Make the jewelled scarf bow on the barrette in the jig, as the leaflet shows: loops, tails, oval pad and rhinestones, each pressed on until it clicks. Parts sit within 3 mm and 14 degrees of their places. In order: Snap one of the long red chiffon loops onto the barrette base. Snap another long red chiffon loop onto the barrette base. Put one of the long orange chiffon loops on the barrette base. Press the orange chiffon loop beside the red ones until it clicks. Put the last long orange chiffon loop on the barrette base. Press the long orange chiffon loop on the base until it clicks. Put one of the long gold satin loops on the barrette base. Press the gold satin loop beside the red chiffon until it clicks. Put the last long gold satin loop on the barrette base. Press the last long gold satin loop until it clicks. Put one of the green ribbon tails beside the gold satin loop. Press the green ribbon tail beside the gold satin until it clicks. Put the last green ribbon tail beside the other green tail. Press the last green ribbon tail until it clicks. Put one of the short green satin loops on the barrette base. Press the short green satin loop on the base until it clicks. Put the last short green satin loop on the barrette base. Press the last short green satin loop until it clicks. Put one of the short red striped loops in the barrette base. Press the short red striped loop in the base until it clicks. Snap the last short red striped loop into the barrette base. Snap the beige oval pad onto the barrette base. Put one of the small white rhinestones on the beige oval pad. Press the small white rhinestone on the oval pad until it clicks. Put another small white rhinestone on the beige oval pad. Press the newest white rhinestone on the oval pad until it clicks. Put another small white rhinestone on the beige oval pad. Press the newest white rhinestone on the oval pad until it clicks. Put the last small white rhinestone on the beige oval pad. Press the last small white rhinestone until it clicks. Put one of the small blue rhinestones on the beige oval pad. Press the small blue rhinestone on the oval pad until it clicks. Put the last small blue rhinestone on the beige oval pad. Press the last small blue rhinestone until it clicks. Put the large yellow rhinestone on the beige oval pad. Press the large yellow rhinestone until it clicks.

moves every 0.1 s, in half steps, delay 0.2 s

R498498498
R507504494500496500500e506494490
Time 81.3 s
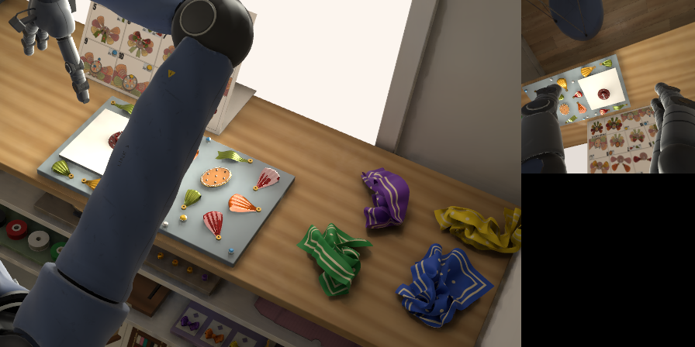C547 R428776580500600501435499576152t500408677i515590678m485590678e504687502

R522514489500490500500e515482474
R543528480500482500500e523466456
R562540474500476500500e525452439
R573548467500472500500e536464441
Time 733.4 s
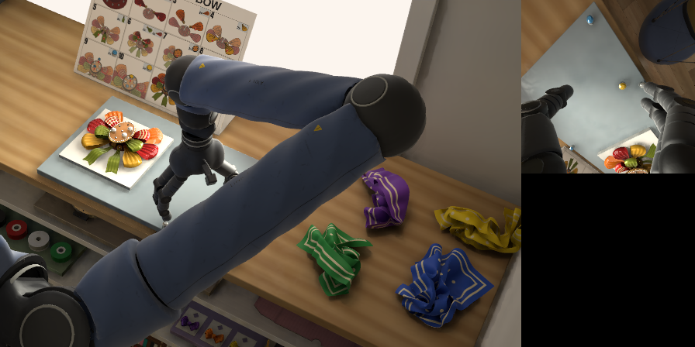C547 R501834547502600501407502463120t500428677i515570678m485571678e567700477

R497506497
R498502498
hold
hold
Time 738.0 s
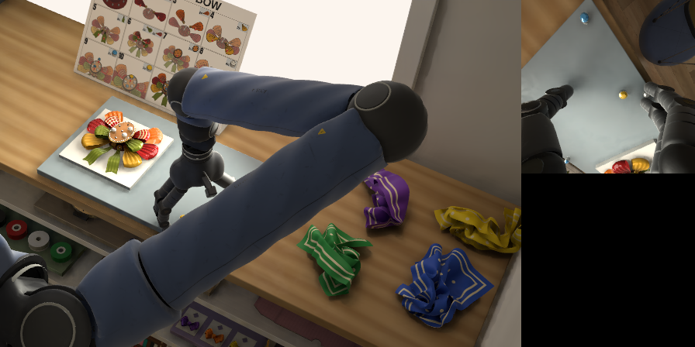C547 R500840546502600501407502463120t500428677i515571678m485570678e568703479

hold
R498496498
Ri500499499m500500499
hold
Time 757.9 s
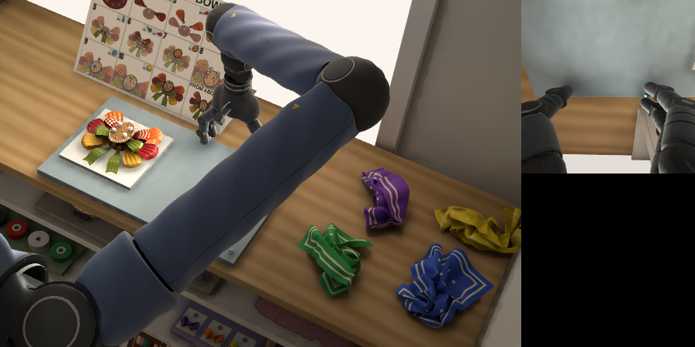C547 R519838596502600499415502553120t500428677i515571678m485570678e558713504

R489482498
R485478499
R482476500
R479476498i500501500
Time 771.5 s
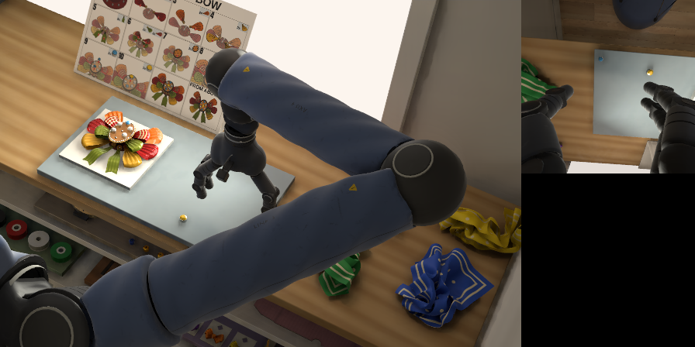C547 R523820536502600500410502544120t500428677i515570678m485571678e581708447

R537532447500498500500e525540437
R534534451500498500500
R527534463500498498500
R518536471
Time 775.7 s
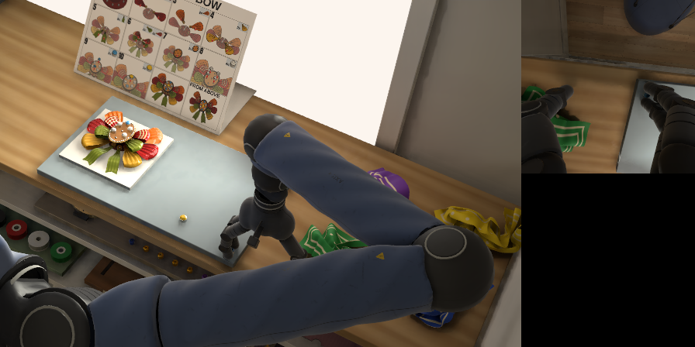C547 R536841518501600500409500542119t500428677i515570678m485571678e589724430

hold
R498502498
R498498498
R498496498
R498492498
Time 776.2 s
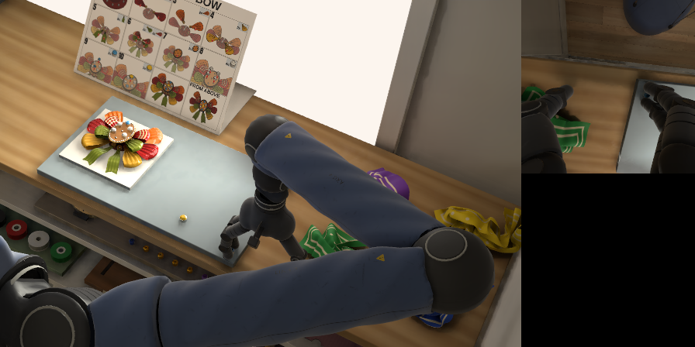C547 R536841518501600500409500542120t500428677i515570678m485571678e589725430

R498490498i500501500
R496490499i500501500
Rm500499501
R498496500
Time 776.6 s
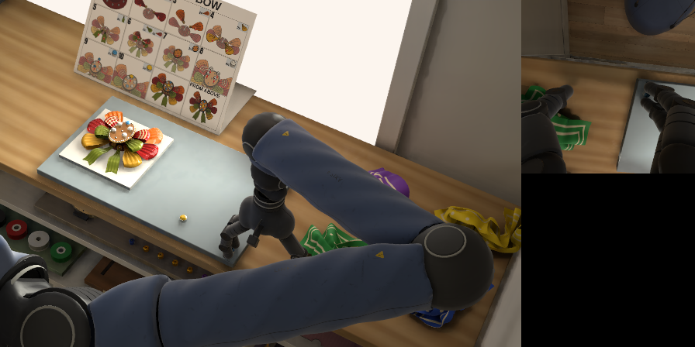C547 R536839517502600500409502542120t500428677i515571678m485571678e589723431

R498496500
hold
hold
Ri500499500m500501499
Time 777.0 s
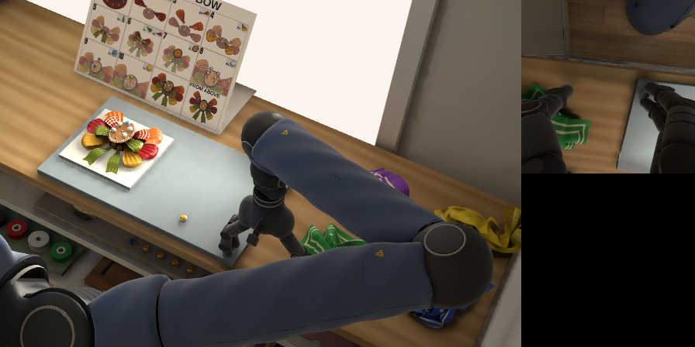C547 R536839518502600500409502542120t500428677i515571678m485570679e589723431

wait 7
R498498498
R497500497
hold
hold
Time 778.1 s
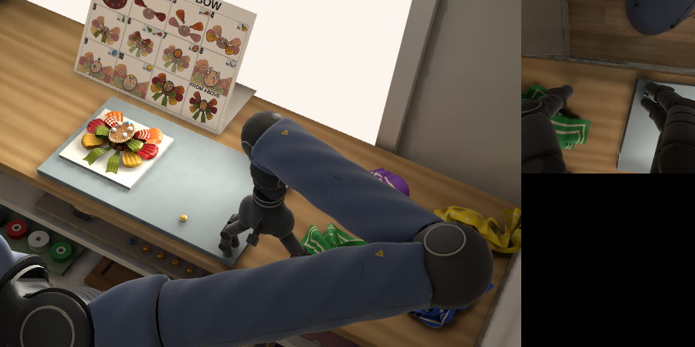C547 R536839517502600500409502542120t500428677i515571678m485571678e589723431

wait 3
R498500498
R498502498
R498504498
hold
R496502501
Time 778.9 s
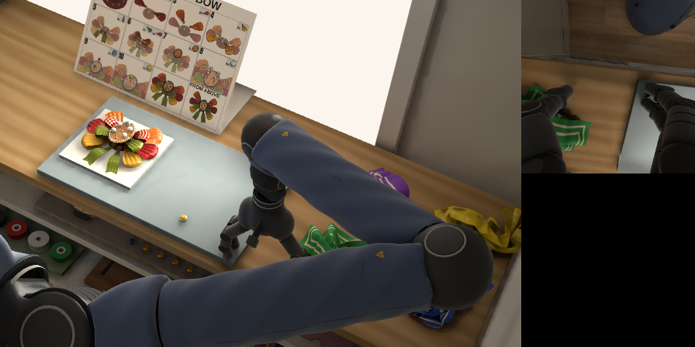C547 R536840517502600500409502542120t500428677i515571678m485571678e589724431

R496504501
hold
R498504498
Rm500501501
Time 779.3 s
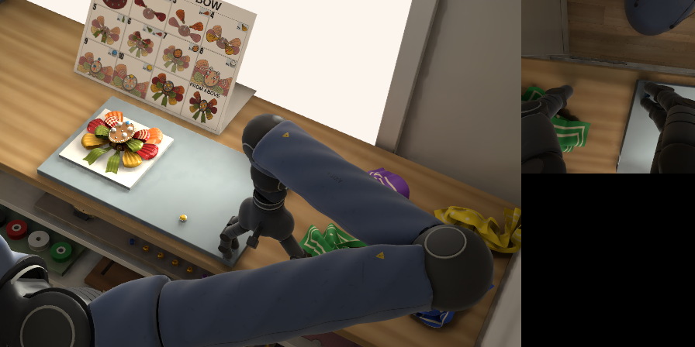C547 R535840517501600500409501542119t500428677i515570678m485570678e589725430

Ri500501501
R498502498
R496500499
hold
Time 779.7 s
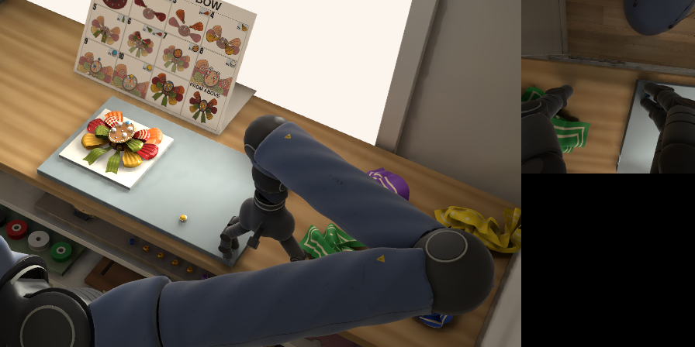C547 R535841517500600501409500542119t500428677i515570678m485570678e590725430

R496498499i500502500
hold
R498498498m500502499
R498496498i500502499
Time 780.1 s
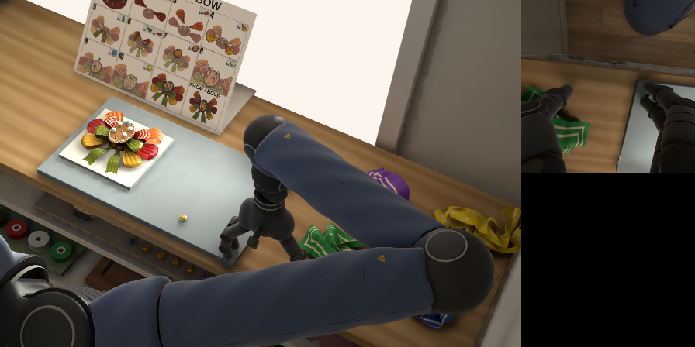C547 R535840517501600500409501542119t500428677i515570679m485570679e589725430

hold
R496494501
hold
R498494498
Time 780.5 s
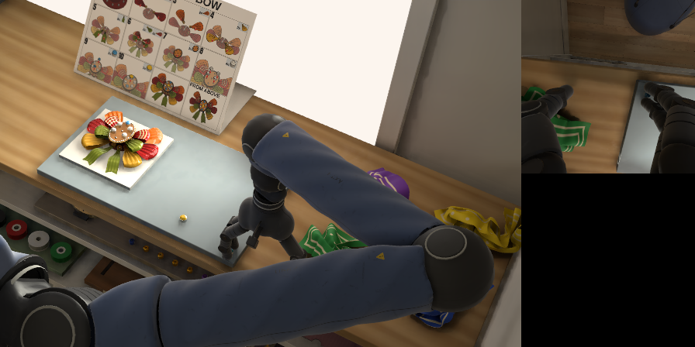C547 R535840517502600500409502542121t500428677i515571678m485572678e589724431

R498494498m500499500
R498492498
hold
Ri500499500m500499500
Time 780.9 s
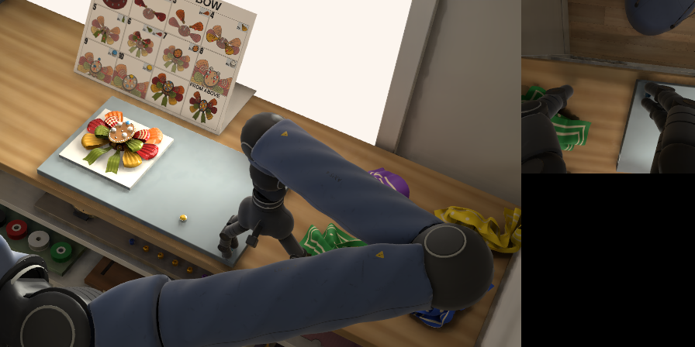C547 R535839517502600500409502542121t500428677i515572678m485572678e589724431

R498496500
hold
hold
R498498498m500499501
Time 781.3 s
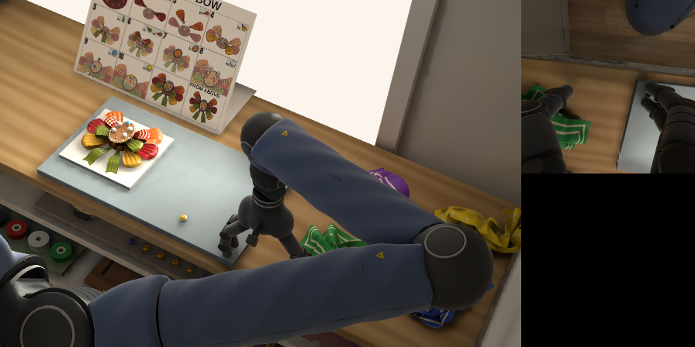C547 R535839517502600500409502542120t500428677i515571678m485571678e589724431

hold
Ri500499501
hold
hold
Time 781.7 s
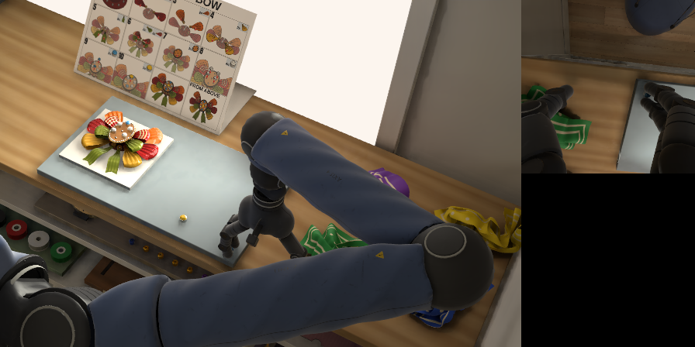C547 R536839517502600500409502542120t500428677i515571678m485570678e589724431

hold
hold
hold
R498496498m500500499
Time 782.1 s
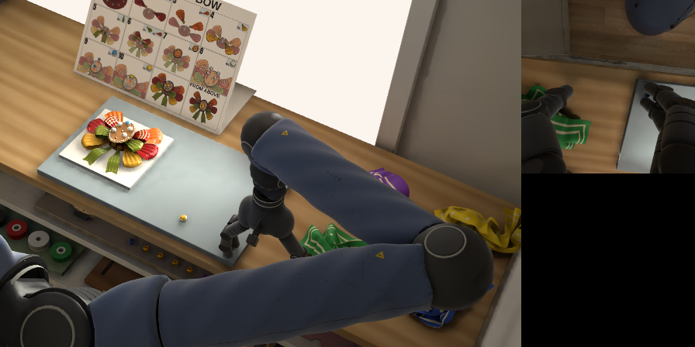C547 R536839517502600500409502542119t500428677i515570679m485570679e589724431

R496492501i500501499
R493488504
R491484506e497490503
R488480509
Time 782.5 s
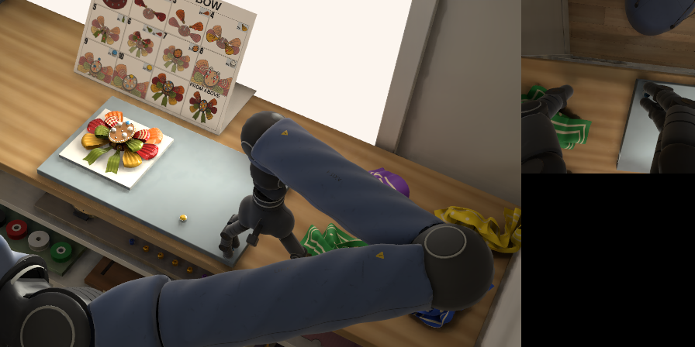C547 R535838517502600500409502542119t500428677i515570678m485570678e589723431

R483478514
R478478521m500501500
R475478526
R470480529
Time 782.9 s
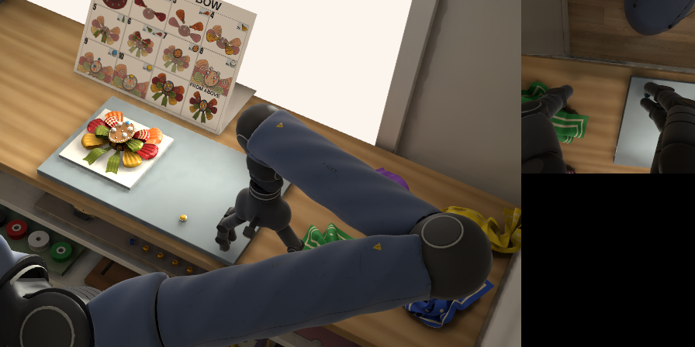C547 R533835520502600500409502542120t500428677i515571678m485570678e587719435

R468482530e487480536
R466482530500498500500
R466482532
R466484532
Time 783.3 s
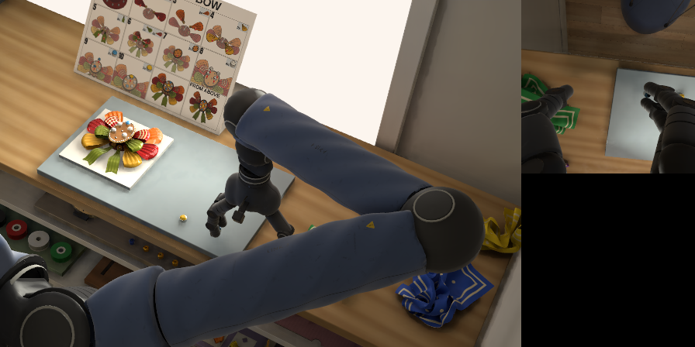C547 R527831526502600500409502542120t500428677i515571678m485571678e584713444

R466486532i500500501m500500501
R466488532e486486538
R466488532
R466488532
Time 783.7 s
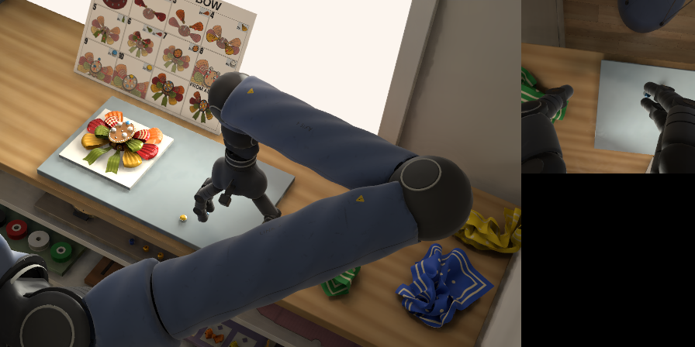C547 R520828534503600499409503541120t500428677i515571678m485571678e580710454

R464490533
R464490533500498500500e482488537
R464490533i500500499m500499499
R464488531
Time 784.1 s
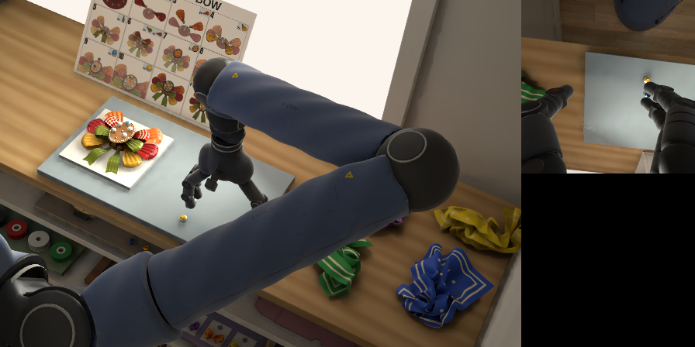C547 R513826541502600499409503541120t500428677i515571679m485571679e575706464

R464490531
R464492531
R466492532500498502500e484494536
R466492532
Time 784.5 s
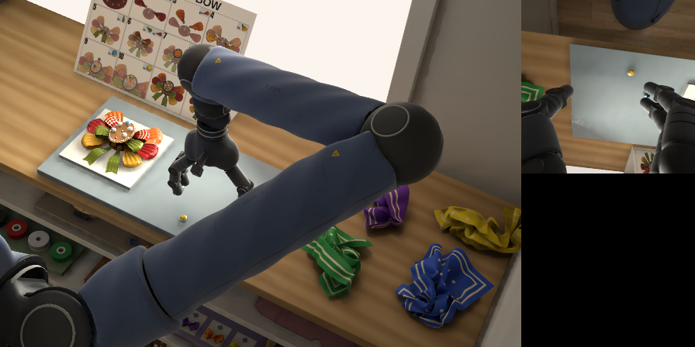C547 R506825548503600499409503541119t500428677i515570678m485570678e571704473

R466494532
R464496533m500501500
R466494530
R466494530e477494534
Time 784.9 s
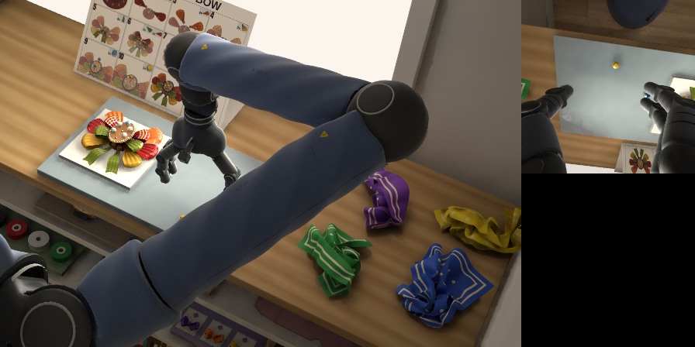C547 R499824555502600499408502540119t500428677i515571678m485570678e566702482

R464494533502498500500
R465494535m500500501
R467496534
R467498534
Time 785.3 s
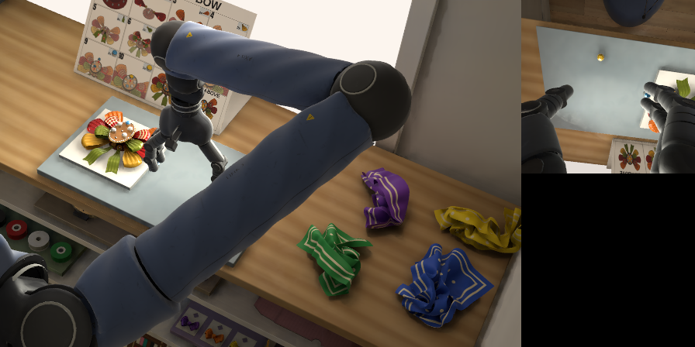C547 R492823562502600499408502539120t500428677i515571678m485571678e560701490

R464498533i500500501
R464498533e473498535
R464498531500498500500
R466498530
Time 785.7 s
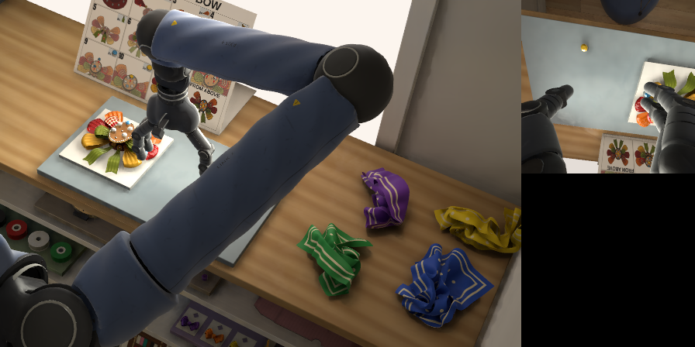C547 R485823570502600499408502539120t500428677i515571678m485571679e554700499

R466500532
R467502534i500500499m500500499
R465502535
R466504532e474504532
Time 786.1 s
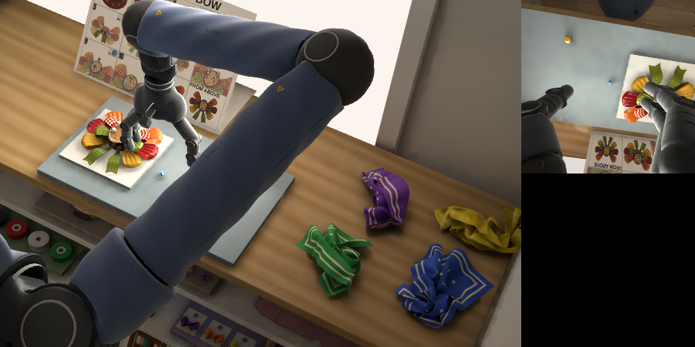C547 R478823577502600499408502538120t500428677i515571679m485571679e548701507

R469508527
R472508523
R478510519
R483508516
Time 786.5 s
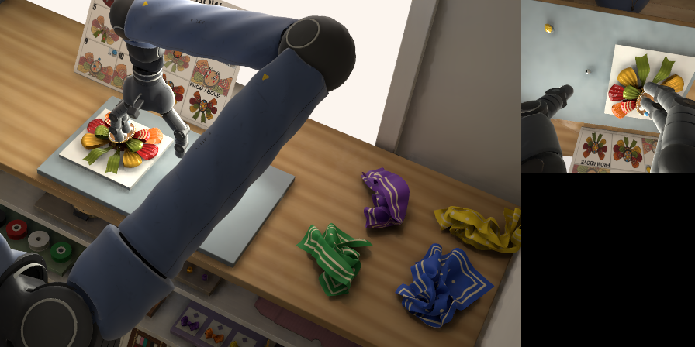C547 R472825584502600499408502538120t500428677i515571678m485571678e542702513

R486508511
R491504504
R494502501
hold
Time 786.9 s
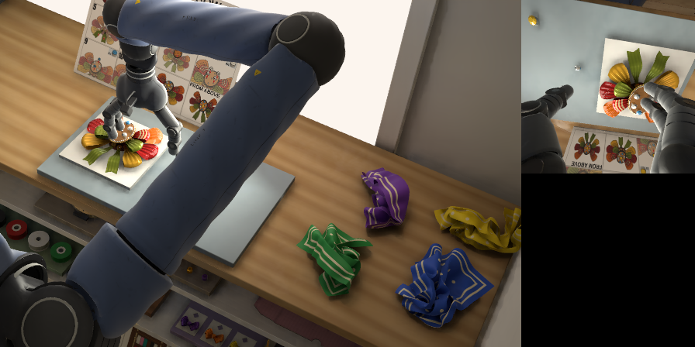C547 R469827587502600499408502538120t500428677i515571678m485571678e540703517

hold
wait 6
R498496500
R500492498
R503486495
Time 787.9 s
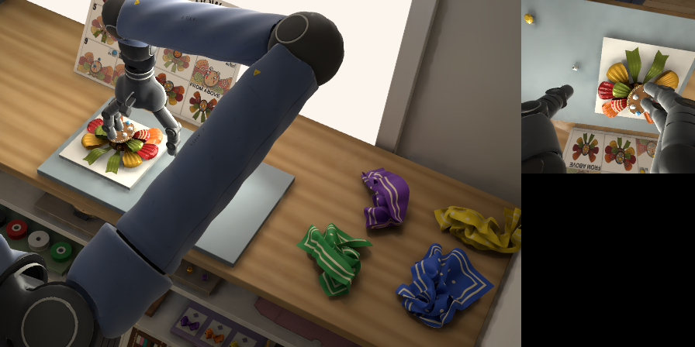C547 R468828587502600499408502538120t500428677i515571678m485571678e540703517

R509482494
R520482489502500500500
R529484483e522492470
R534488480502500500500
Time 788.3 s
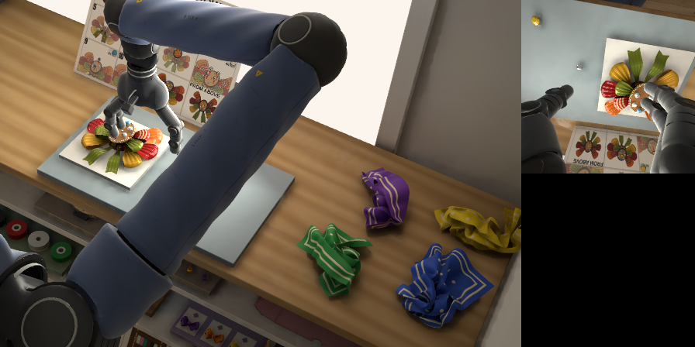C547 R471825586502600500408502538120t500428677i515571678m485571678e542702514

R539494481502500498500
R541500481503500497500
R542504478
R540506479503500497500e532504468
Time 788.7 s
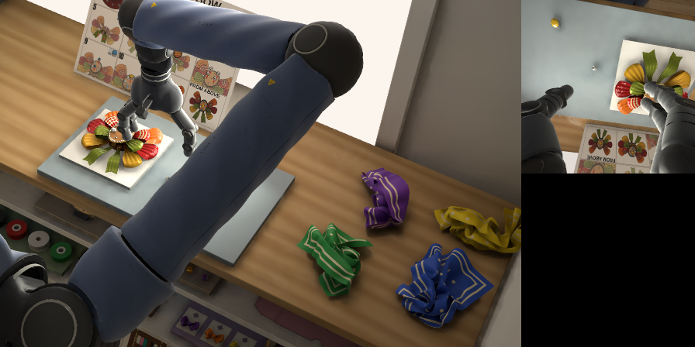C547 R480824582503600502408502538120t500428677i515571678m485571678e548701506

R538510479503498497500
R537514482503498497500
R537520482504500499500
R533526484504500499500
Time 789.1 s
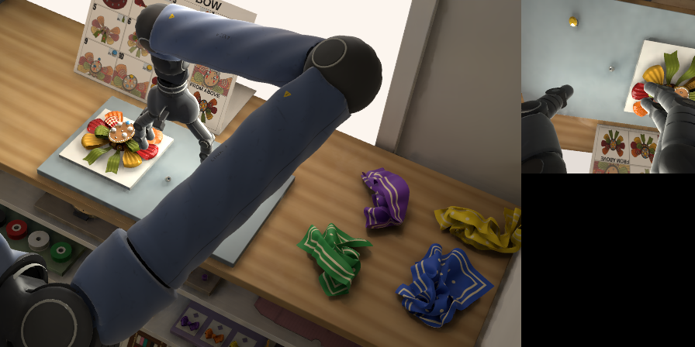C547 R489826578504600505407502537120t500428677i515571678m485571678e555702500

R531530485503500497500e523518483
R524534487
R516532488
R508528492502500500500
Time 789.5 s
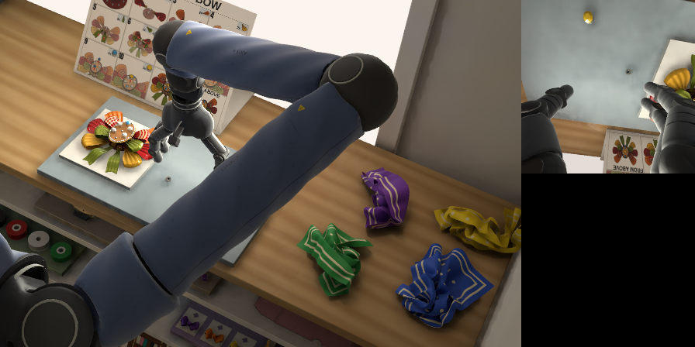C547 R496833575505600507407502538120t500428677i515571678m485571678e560706496

R503522495
R499514496
R498506498
hold
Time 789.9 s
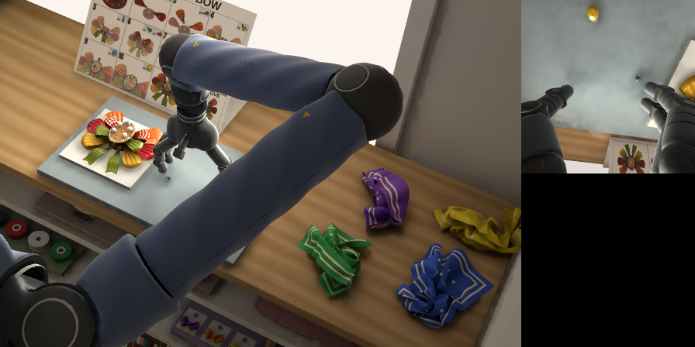C547 R498839573505600508407502538120t500428677i515571678m485571678e562710496

hold
R498498498
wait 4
R495498497
R492500493
R494502493
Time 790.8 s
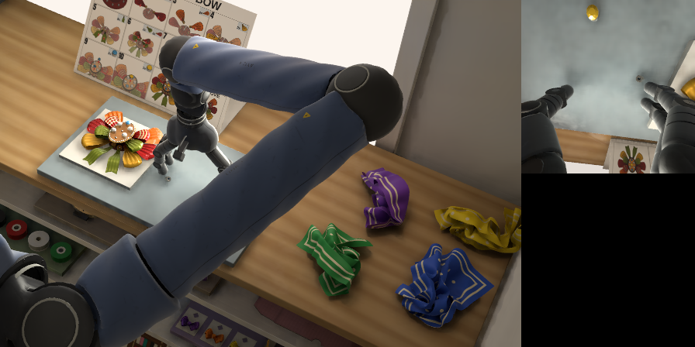C547 R498839573505600508407502538120t500428677i515571678m485571678e562710496

hold
R499498496
R501498496
R501496496
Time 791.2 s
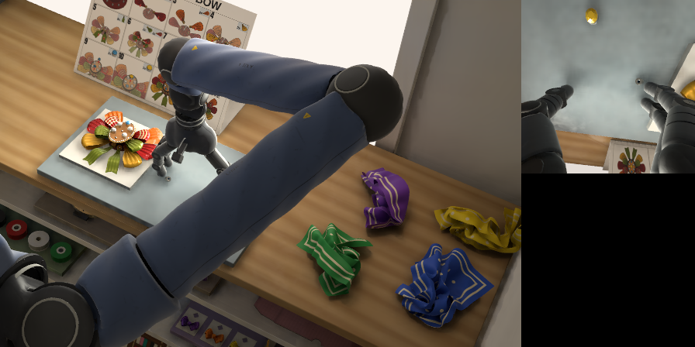C547 R497840573505600508407502538120t500428677i515571678m485571678e562711496

R499496496
R499496496
R499496496
R499494496
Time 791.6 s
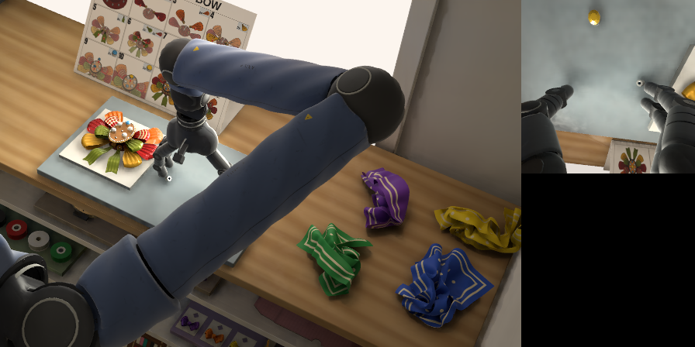C547 R498840572505600508407502538120t500428677i515571678m485571678e563711495

R499494496
R500496498
R500496498
hold
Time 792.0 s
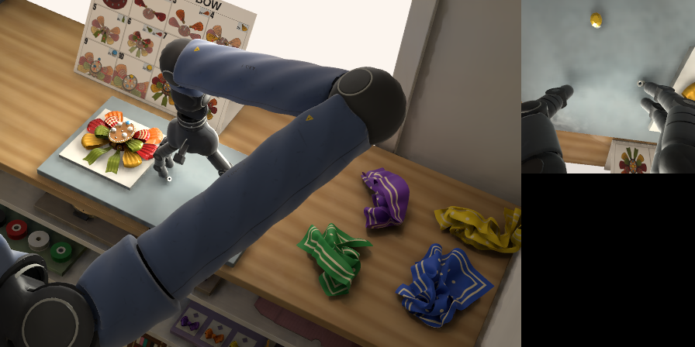C547 R498839571505600508407502538120t500428677i515571678m485571678e563710494

hold
R498498498
hold
hold
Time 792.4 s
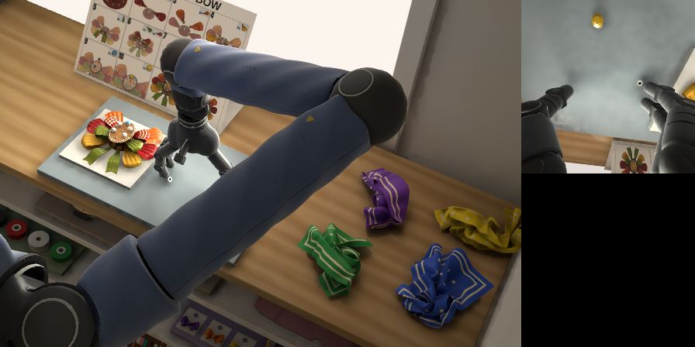C547 R498839571505600508407502538120t500428677i515571678m485571678e564710494

hold
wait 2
R500496498e500496498
R502494498
hold
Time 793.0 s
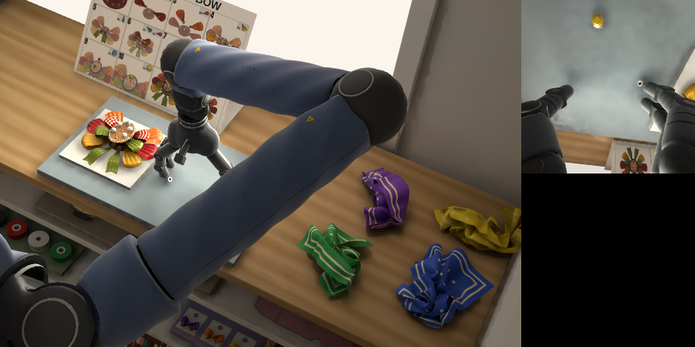C547 R498839571505600508407502538120t500428677i515571678m485571678e563710494

R500496498
R500496498
R500496498
R500496498
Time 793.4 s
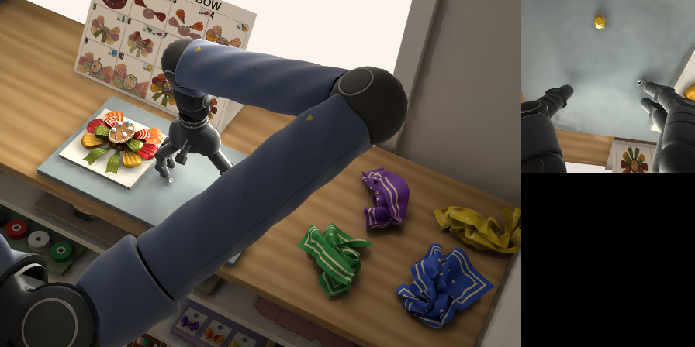C547 R499838571505600508407502538120t500428677i515571678m485571678e564709493

hold
hold
hold
hold
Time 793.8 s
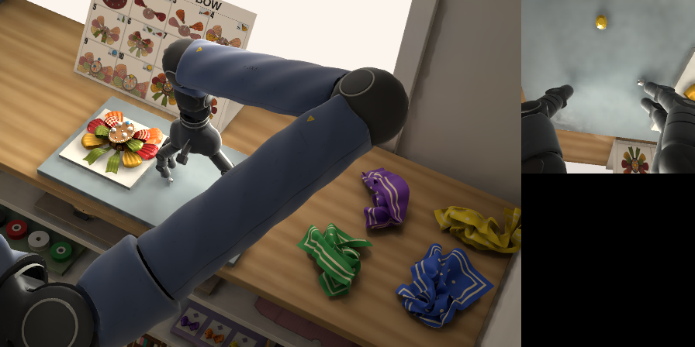C547 R499838570505600508407502538120t500428677i515571678m485571678e564709493

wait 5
R494498499
R492500502
R493502504
R493504504
R496504501
R498504498
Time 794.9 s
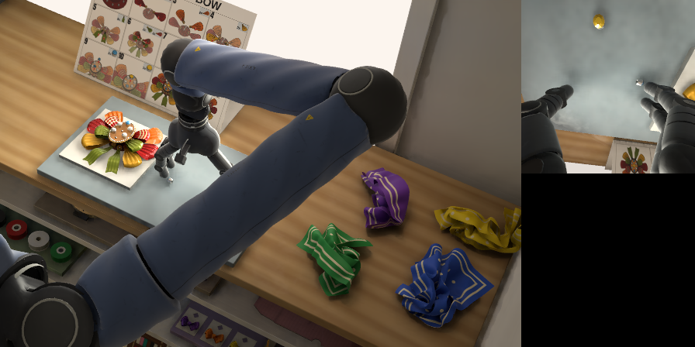C547 R498839571505600508407502538120t500428677i515571678m485571678e563710494

hold
R499498496
hold
R499496496
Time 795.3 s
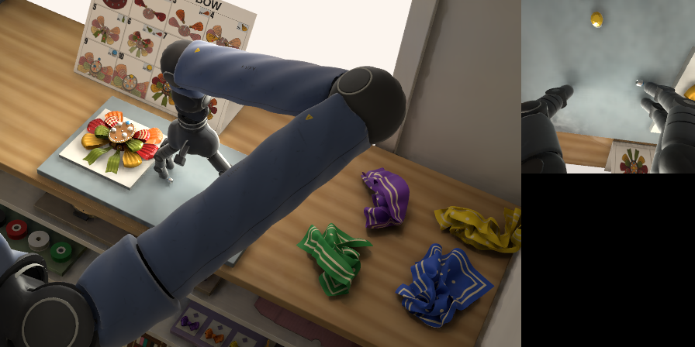C547 R498840571505600508407502538120t500428677i515571678m485571678e563710494

R501496496
R501494496
R501494496
R502494498
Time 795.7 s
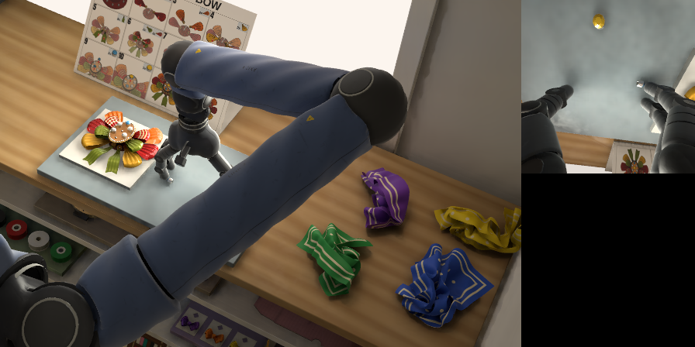C547 R499840570505600508407502538120t500428677i515571678m485571678e564710493

R502494498
R502494498
R501494496
R501494496
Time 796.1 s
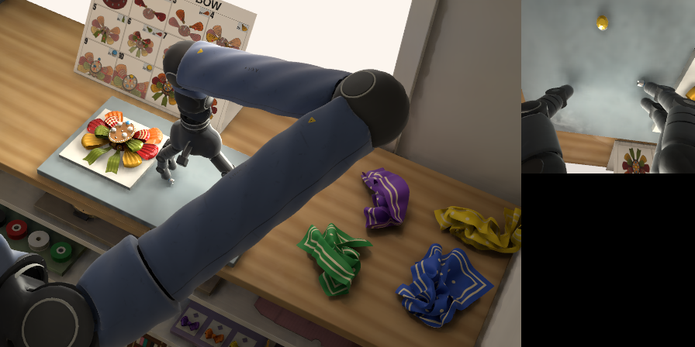C547 R500839570505600508407502538120t500428677i515571678m485571678e564710492

R501494496
R501496496
R501496496
R501494496
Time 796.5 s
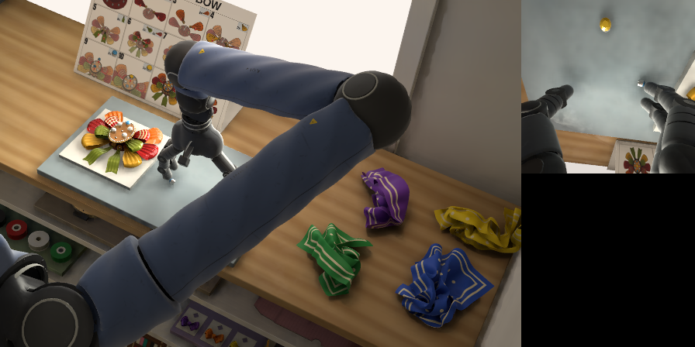C547 R501838569505600508407502538120t500428677i515571678m485571678e565710491

hold
R502496498
R501496496
R501496496
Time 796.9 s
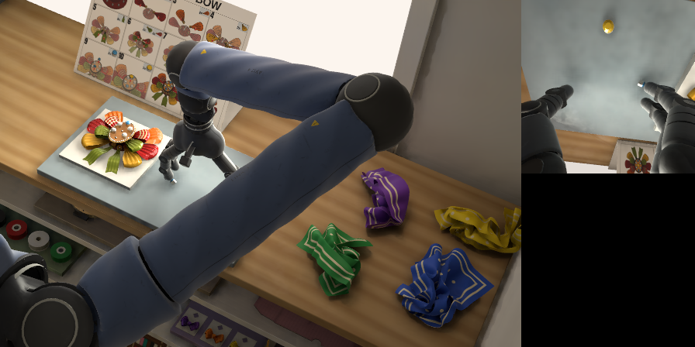C547 R501838568505600508407502538120t500428677i515571678m485571678e566710490

R501496496
R500496498
R498496498
hold
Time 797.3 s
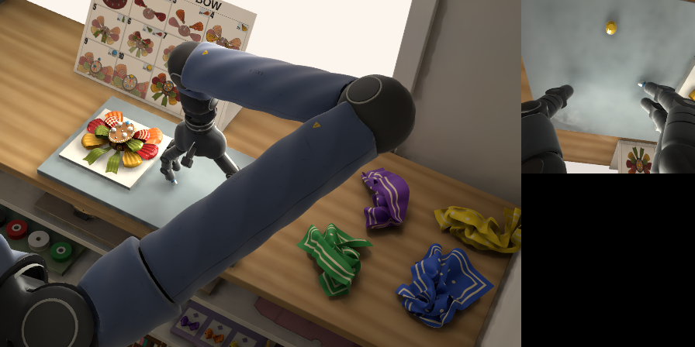C547 R502838568505600508407502538120t500428677i515571678m485571678e566710489

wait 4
R498496500
hold
hold
hold
R497494497498500500500
R497490495496500501500
